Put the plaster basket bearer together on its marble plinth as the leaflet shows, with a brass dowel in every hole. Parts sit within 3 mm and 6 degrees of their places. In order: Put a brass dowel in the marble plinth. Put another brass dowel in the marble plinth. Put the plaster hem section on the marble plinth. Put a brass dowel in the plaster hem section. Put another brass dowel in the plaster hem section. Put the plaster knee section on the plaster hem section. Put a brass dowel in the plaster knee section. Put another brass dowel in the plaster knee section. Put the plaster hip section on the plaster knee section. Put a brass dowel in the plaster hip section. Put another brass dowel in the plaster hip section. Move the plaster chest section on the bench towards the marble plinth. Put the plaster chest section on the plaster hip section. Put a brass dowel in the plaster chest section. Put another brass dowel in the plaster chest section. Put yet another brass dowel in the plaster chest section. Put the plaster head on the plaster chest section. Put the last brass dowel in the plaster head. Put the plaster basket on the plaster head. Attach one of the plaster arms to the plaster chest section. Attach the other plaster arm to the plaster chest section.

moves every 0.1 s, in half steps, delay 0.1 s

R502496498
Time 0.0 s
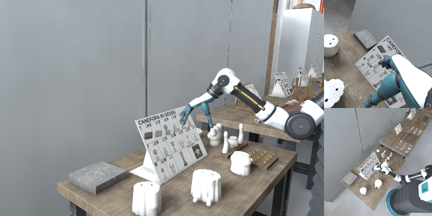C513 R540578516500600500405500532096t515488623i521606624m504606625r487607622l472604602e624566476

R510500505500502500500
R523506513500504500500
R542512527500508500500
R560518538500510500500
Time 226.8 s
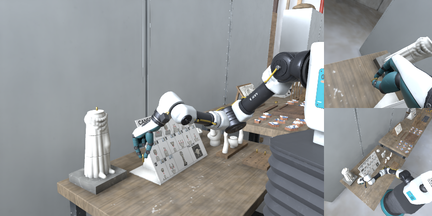C513 R482599479501600500400501505000t515537624i516555626m507545563r490543556l478542551e578573518

B518499528
B510500517
hold
hold
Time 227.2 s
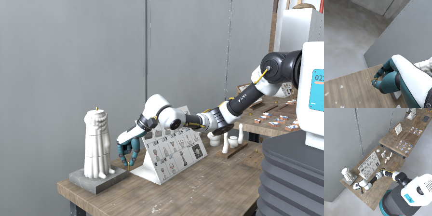C513 R473599464501600500400501497000t515537624i516555626m507545563r490543556l478542551e563573510

hold
hold
hold
hold
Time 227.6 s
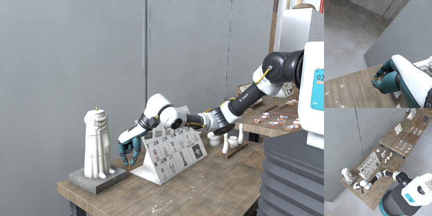C513 R474598465500600500400500498000t515537624i516555626m507545563r490543556l478542551e563573510

hold
hold
hold
R481484509502504498500
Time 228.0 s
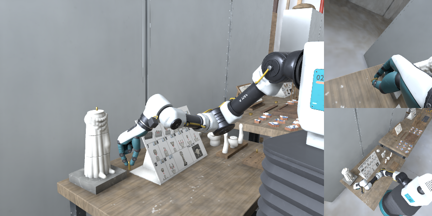C513 R474599465500600500400500498000t515537624i516555626m507545563r490543556l478542551e563573510

R461470522502510498500
R438450536504514496500
R427438548504518494500
R419426555502520496500
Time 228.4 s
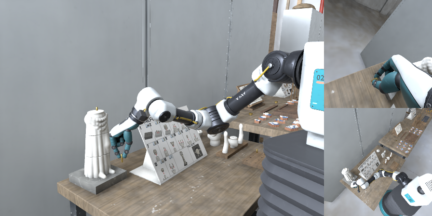C513 R465592471503600502400503505000t515537624i516555626m507545563r490543556l478542551e556571507

R420422561502520496500
R424416567502520498500
R428414568502520500500
R434410568500520502500
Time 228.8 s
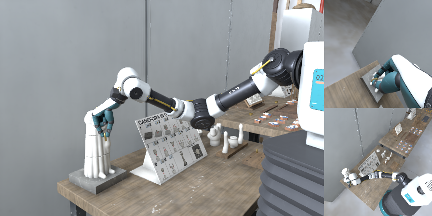C513 R448576484506600502402506519000t515537624i516555626m507545563r490543556l478542551e541563498

R438406568498520504500
R443408575498518508500
R449416581499516510500
R458434592502516508500
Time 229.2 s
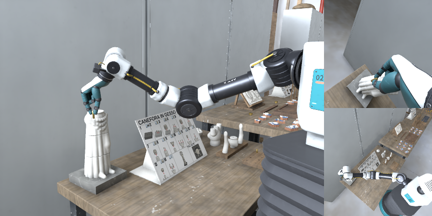C513 R434559498504600499405504532000t515537624i516555626m507545563r490543556l478542551e528549490

R468456594504514506500
R481482583504510504500
R492504564504508504500
R500520536
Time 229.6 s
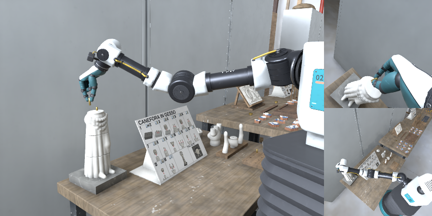C513 R428552516501600499408502540000t515537624i516555626m507545563r490543556l478542551e522534488

R503528514
R504520502
hold
hold
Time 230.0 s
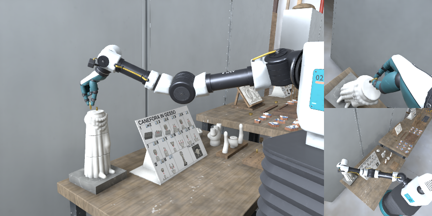C513 R427557520500600500409500541000t515537624i516555626m507545563r490543556l478542551e523535490

hold
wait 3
R508496498
hold
hold
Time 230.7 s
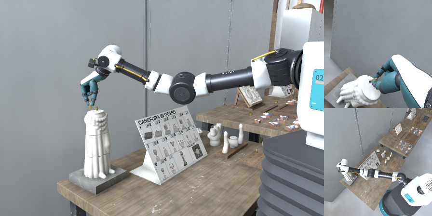C513 R427557520500600500409500541000t515537624i516555626m507545563r490543556l478542551e523536490

hold
hold
R506500498502500502500
R506504498504500506500
R506508498504500506500
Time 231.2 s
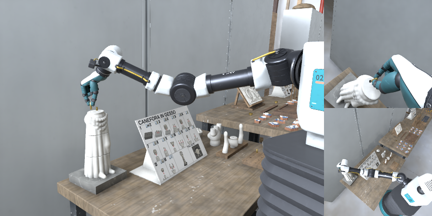C513 R428558520499600501409499541000t515537624i516555626m507545563r490543556l478542551e524537491

R506508500502500504500
R506508500
R506508498
R504508498
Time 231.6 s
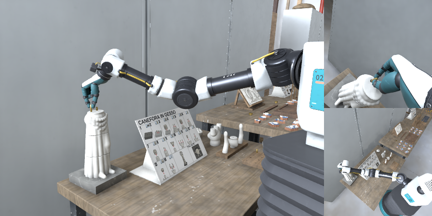C513 R428560520496600502409496541000t515537624i516555626m507545563r490543556l478542551e526541493

R504508498
R504508498
R504506498
R504506498
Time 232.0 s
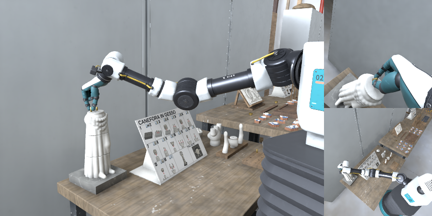C513 R428563520497600502409496541000t515537624i516555626m507545563r490543556l478542551e527542493

R506508498
R504496498
hold
hold
